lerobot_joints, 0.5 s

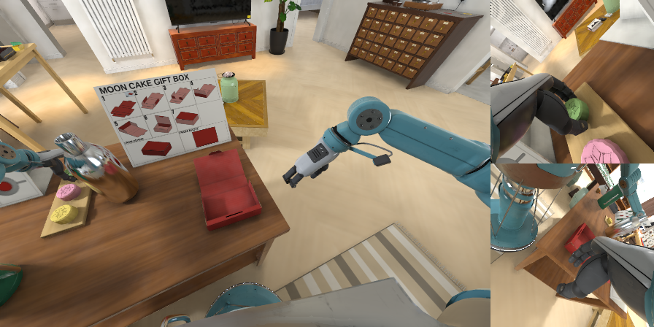R joints 61 63 -51 121 94 -76 -52, 411 -229 882, 15 -12 -98, -16 98 -14, 52, tips 16 14 124, 21 80 125, 4 81 125. L joints 66 46 -37 37 63 -49 -14, 642 556 791, 0 0 -100, -99 -14 0, 49, tips 15 -13 124, 21 -75 126, 4 -78 125. Torso joints 237. Base. Camera 173 -13 1285, 63 -11 -77, -17 -99 0
{"right_j1.pos": 60.8, "right_j2.pos": 63.5, "right_j3.pos": -51.3, "right_j4.pos": 121.0, "right_j5.pos": 94.4, "right_j6.pos": -76.1, "right_j7.pos": -52.3, "right_grip.pos": 54, "right_thumb_x.pos": 15.5, "right_thumb_y.pos": 13.8, "right_thumb_z.pos": 124.1, "right_index_x.pos": 21.1, "right_index_y.pos": 80.1, "right_index_z.pos": 125.4, "right_middle_x.pos": 4.0, "right_middle_y.pos": 80.9, "right_middle_z.pos": 125.3, "left_j1.pos": 65.6, "left_j2.pos": 45.6, "left_j3.pos": -36.5, "left_j4.pos": 36.8, "left_j5.pos": 63.4, "left_j6.pos": -49.4, "left_j7.pos": -14.1, "left_grip.pos": 51, "left_thumb_x.pos": 15.4, "left_thumb_y.pos": -13.1, "left_thumb_z.pos": 124.0, "left_index_x.pos": 21.3, "left_index_y.pos": -75.0, "left_index_z.pos": 125.7, "left_middle_x.pos": 4.1, "left_middle_y.pos": -78.3, "left_middle_z.pos": 125.3, "t1.pos": 236.6, "forward.pos": 0.0, "left.pos": 0.0, "turn_left.pos": 0.0}

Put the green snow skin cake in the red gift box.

{"right_j1.pos": 60.8, "right_j2.pos": 63.6, "right_j3.pos": -51.3, "right_j4.pos": 121.1, "right_j5.pos": 94.4, "right_j6.pos": -76.1, "right_j7.pos": -52.2, "right_grip.pos": 54, "right_thumb_x.pos": 15.5, "right_thumb_y.pos": 14.3, "right_thumb_z.pos": 124.8, "right_index_x.pos": 20.9, "right_index_y.pos": 80.9, "right_index_z.pos": 125.2, "right_middle_x.pos": 4.1, "right_middle_y.pos": 81.0, "right_middle_z.pos": 125.3, "left_j1.pos": 64.4, "left_j2.pos": 49.7, "left_j3.pos": -36.2, "left_j4.pos": 45.6, "left_j5.pos": 63.0, "left_j6.pos": -53.7, "left_j7.pos": -9.9, "left_grip.pos": 33, "left_thumb_x.pos": 15.4, "left_thumb_y.pos": -20.3, "left_thumb_z.pos": 123.2, "left_index_x.pos": 21.2, "left_index_y.pos": -71.5, "left_index_z.pos": 125.4, "left_middle_x.pos": 4.1, "left_middle_y.pos": -75.0, "left_middle_z.pos": 124.3, "t1.pos": 236.6, "forward.pos": 0.0, "left.pos": -0.1, "turn_left.pos": 0.0}
